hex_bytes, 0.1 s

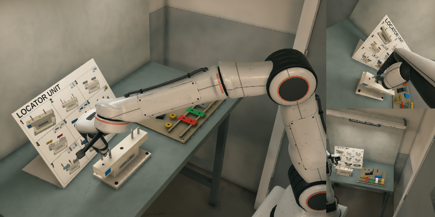R -199 740 807, 12 96 25, -72 -9 69, 0, tips 21 52 176, 23 75 179, 9 64 89, -15 60 80, -31 59 72. Camera 882, 0 58 81, 100 0 0

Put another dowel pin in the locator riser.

8077FE80E800800800FFA800800800800800800800800800800800800800800800
